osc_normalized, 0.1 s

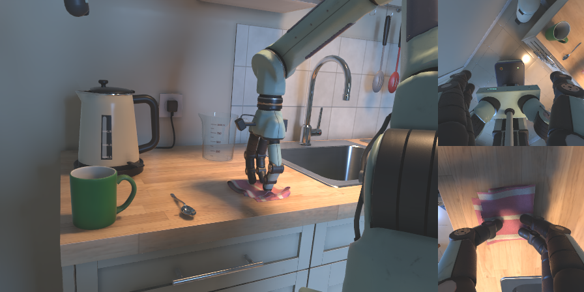R 325 -618 26, 0 -1 -100, 62 -78 0, 32, tips 0 -28 177, 15 27 179, -15 26 178. L 448 -42 356, 0 0 -100, 0 -100 0, 152, tips 0 92 177, 15 -91 178, -15 -91 178. Camera 160 179 290, 33 -92 -23, -93 -35 6

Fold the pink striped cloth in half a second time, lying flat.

[-0.022, 0.032, 0.002, 0.012, -0.005, 0.114, 0.53, 0.000, 0.000, 0.000, 0.000, 0.000, 0.000, 0.000, 0.000, 0.000, 0.000, 0.000, 0.000, 0.000, 0.000, 0.000, -1.00, 0.000, 0.000, 0.000, 0.000, 0.000, 0.000, 0.000, 0.000, 0.000]
